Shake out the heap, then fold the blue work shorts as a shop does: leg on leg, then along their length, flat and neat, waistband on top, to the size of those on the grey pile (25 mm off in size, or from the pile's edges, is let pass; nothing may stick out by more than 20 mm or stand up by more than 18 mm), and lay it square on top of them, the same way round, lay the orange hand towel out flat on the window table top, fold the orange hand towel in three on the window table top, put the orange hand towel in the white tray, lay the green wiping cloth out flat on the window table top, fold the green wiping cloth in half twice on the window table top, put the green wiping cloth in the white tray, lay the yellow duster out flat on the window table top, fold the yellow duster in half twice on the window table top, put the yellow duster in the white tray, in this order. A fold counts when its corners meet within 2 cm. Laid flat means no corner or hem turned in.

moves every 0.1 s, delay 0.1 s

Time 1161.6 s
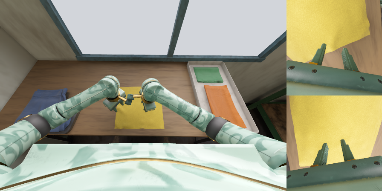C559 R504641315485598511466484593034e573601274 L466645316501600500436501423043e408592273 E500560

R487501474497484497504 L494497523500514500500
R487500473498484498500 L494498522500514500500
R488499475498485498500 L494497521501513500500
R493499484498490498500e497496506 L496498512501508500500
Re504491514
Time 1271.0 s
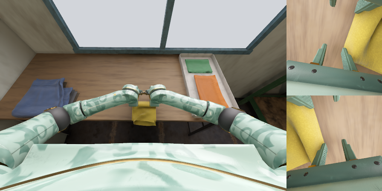C559 R516652335491591542499458591040e584594281 L491651335507590543501543410040e422594280 E500560

R500502500 L500502501
L500503501
R500502500
hold
R500502501
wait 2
L500503501
R500503501
L500502500
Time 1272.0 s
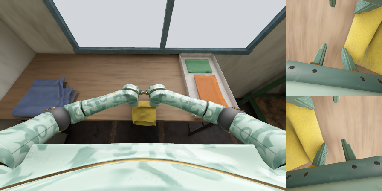C559 R516652336492591541499458591039e584594281 L491652336507590543501543410039e423594281 E500560

hold
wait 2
R499497500
R498493500
R497489499501500500500
R497486496
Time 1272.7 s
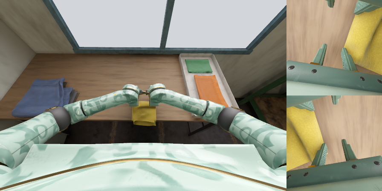C559 R516650335492591542499458591040e584594281 L491652335507590543501543410039e423594281 E500560

R497488487
R498493479
R499498475
R499501476
R499505480
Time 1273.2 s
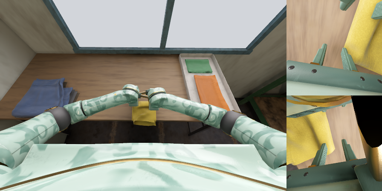C559 R515646326492590542499458591040e585595278 L491652336507590543501543410039e423594281 E500560

R500508485
R501509490
R501509493
R501508495
R500507496
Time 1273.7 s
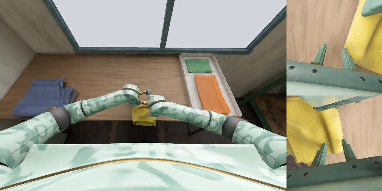C559 R515650320492590542499458591040e586598274 L491652336507590543501543410039e423594281 E500560

R500504495
R500502494
R501500493
R501500493
R500500494
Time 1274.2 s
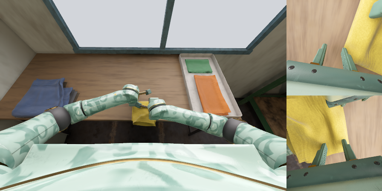C559 R515651317492590542499458591040e587599272 L491652336507590543501543410039e423594281 E500560

R499500494
R499500493
R499500493
R500500493
R500500494
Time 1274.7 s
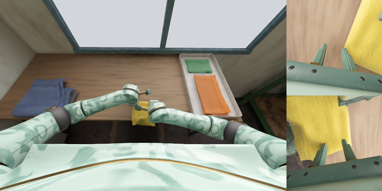C559 R515651313492590542499458591040e587599270 L491652336507590543501543410039e423594281 E500560

hold
hold
hold
hold
R500501500
hold
hold
R500501500
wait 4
R500501501 L500502501
R500501502 L500501502
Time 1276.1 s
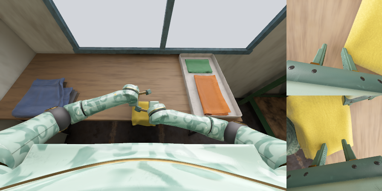C559 R515652312492590542499458591039e588600270 L491652336507590543501543410039e423594281 E500560

R500500503 L499501503
R500500505 L499501505
R500500506 L499500506
R500499506 L500499506
R500499505 L500499505
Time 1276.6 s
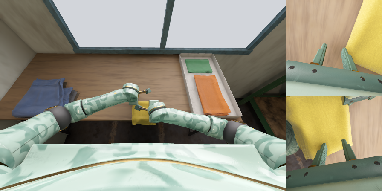C559 R515651314492590542499458591040e587599270 L491652337507590543501543410040e423594281 E500560

R500499504 L500499504
R500499503
hold
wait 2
L500500500
R500498499 L500498500
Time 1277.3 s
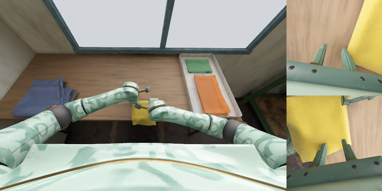C559 R515651316492590542499458591040e587599271 L491652339507590543501543410040e424593282 E500560

R500496499 L500496500
R500492500 L499492500
R501488500 L499489499
R502487500501500500503 L499488494501500500503
R503488499503500499500 L499489486503500501500
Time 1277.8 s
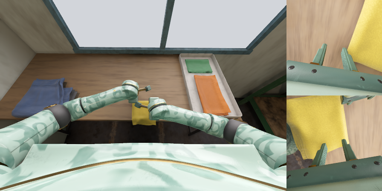C559 R515647315492590542499458591040e587599271 L490648339507590544501544410040e423593282 E500560

R504488499505501498505 L498490477505499502507
R505489499507502498500 L496490469507499502500
R506490499507502499505 L495490464508499502505
R506491499507501498500 L496490463508500502500
R505492499507501498500 L497491468507499502500
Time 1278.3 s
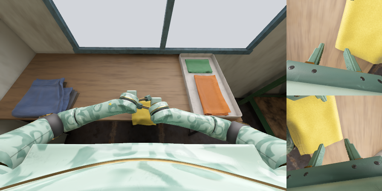C559 R518641315495586551500449586053e589599270 L489642324504584553500553415053e418596275 E500560

R504494499505501499500 L499493477505499502500
R502496499503501499500 L500496486
hold
R500499500500500500505 L500499498501500500505
hold
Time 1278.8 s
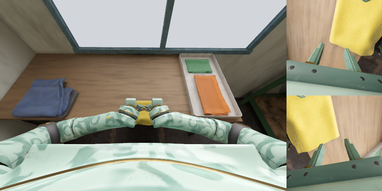C559 R519639315497582557499443582054e589600268 L488640315502581558500558419053e417600268 E500560

R500500499500500500497 L500500500500500500497
hold
hold
hold
B495500500
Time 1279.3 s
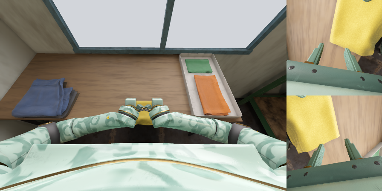C559 R519639315497582557499443582055e590600268 L488640315502581559500559419055e417600268 E500560

B483500500
B469500500
B459501500
B459501499
B470500499
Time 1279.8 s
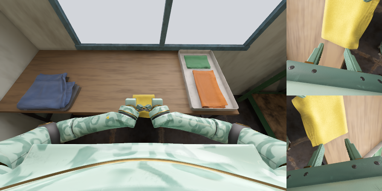C559 R519639315497582557499443582055e589600271 L488640316502581559500559419055e417600270 E500560

R500501503 B486500500
hold
hold
hold
hold
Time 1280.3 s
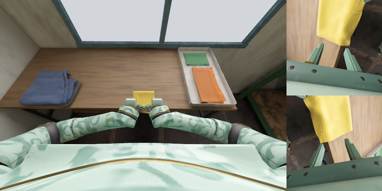C559 R519639315497582557499443582055e590600267 L488640315502581559500559419055e417600267 E500560

hold
hold
hold
hold
R500501497503500500505 L500501498503500500506
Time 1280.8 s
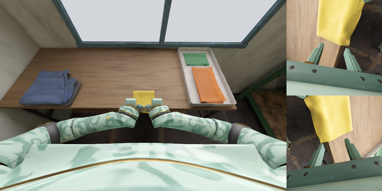C559 R519639315497582557499443582055e589600268 L488640315502581559500559419055e417600268 E500560

R500504495506500500508 L501504496506500500508
R500507492510500500500 L501507492510500500500
R500510489513500500505 L501509489513500500505
R500512488515500500500 L501511488514500500500
R500513488515500500500 L501512488514500500500
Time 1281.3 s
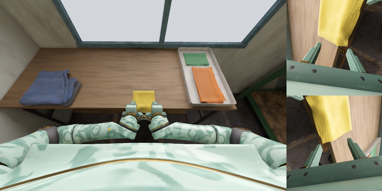C559 R519643311497572569500431572068e591601264 L489643312502570571500571430068e416601264 E500560

R500516490514500500500 L501514490513500500500
R499519493512500500500 L501516493513500500500
R500520496511499500500 L501518496512501499500
R501519496510499500505e494503498 L501518498510501499505
R501516497508500500500 L501516498508500500500
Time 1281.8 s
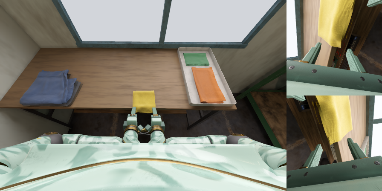C559 R519653307497553584499415553068e589604259 L489652308502552586500586448068e418604259 E500560

R500510499506500500500 L500512498505500500500
R499505499503500500497 L500506499503500500497
hold
hold
hold
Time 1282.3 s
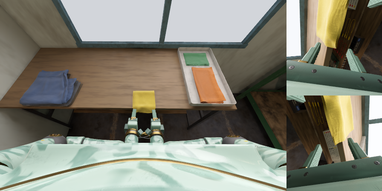C559 R519656307497547588500412547070e587605258 L489656308502545589500589455070e421605258 E500560

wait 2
R502500505 L499501504e500498507
R503501510 L499502509
R503502514 L499502514
R502502516 L498501515
R502501516 L498501515
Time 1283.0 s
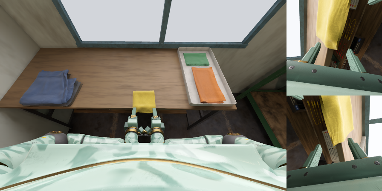C559 R520657310497547588499412547070e587604260 L489657311502545589500589455070e421604261 E500560

R501500515500500500495 L499500515500500500495
R500499512 L500499513
R499497508500500500482 L500498508499500500480
R500496502 L500496503
R500495498500500500479 L500495498500500500479
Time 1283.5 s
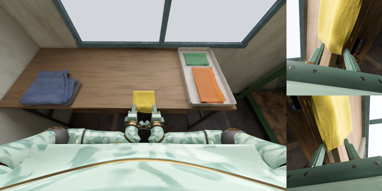C559 R520657318497547588499412547047e587603264 L489657318502546589500589454046e421603264 E500560

R500495495 L500495495
R499495494500500500490 L500495494500500500490
R499497495500500500483e501499501 L500497495500500500490
R500499496500500500492 L501499496500500500492
R501500497 L501500497500500500492
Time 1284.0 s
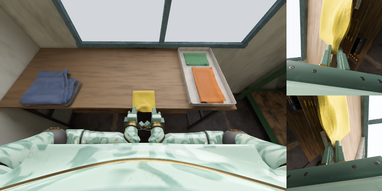C559 R520655316497547588499412547008e588603263 L489654317502546589500589454016e420603263 E500560

R501501498500500500495 L500500497500500500493
L499500498500500500493
L499501500500500500494
L500500500
hold
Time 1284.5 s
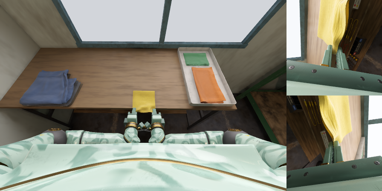C559 R520655315497547588499412547002e588603263 L488655316502546589500589454013e420603263 E500560

hold
L500500500
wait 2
L500499500
L500498500500500500514
L500498500500500500503
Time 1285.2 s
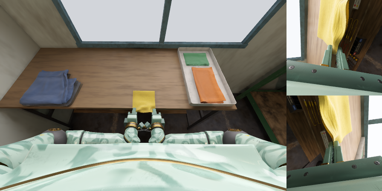C559 R520655315497547588499412547002e588603263 L489655316502546589500589454013e420603262 E500560

L500498500
L499498500500500500494
L499498499
L499497497
L500497496
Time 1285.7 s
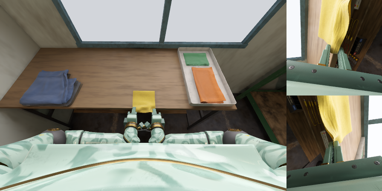C559 R520655315497547588499412547002e588603263 L488653315502546589500589454021e420603262 E500560

L500497497
L500498497
L499498497
L500498497
hold
